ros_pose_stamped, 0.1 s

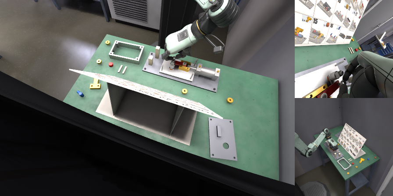R 512 101 878, -20 -7 -98, 45 -89 -3, 3, tips 22 40 128, 25 70 130, 8 53 80, -13 50 71. Base. Camera 963 136 1405, -37 -14 -92, -33 94 -1
pose: {position: {x: 0.5122, y: 0.1011, z: 0.8781}, orientation: {x: 0.966, y: 0.234, z: -0.107, w: 0.008}}
gripper: {position: 0.0026}
thumb: {thumb_x: 0.0222, thumb_y: 0.0399, thumb_z: 0.1280}
index: {index_x: 0.0249, index_y: 0.0698, index_z: 0.1298}
middle: {middle_x: 0.0079, middle_y: 0.0534, middle_z: 0.0800}
ring: {ring_x: -0.0133, ring_y: 0.0498, ring_z: 0.0712}
base: {forward: 0.0000, left: 0.0000, turn_left: 0.000}

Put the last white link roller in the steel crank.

pose: {position: {x: 0.5127, y: 0.1021, z: 0.8735}, orientation: {x: 0.966, y: 0.235, z: -0.106, w: 0.008}}
gripper: {position: 0.0000}
thumb: {thumb_x: 0.0228, thumb_y: 0.0422, thumb_z: 0.1271}
index: {index_x: 0.0247, index_y: 0.0686, index_z: 0.1293}
middle: {middle_x: 0.0079, middle_y: 0.0534, middle_z: 0.0799}
ring: {ring_x: -0.0133, ring_y: 0.0493, ring_z: 0.0717}
base: {forward: -0.0001, left: 0.0000, turn_left: 0.000}
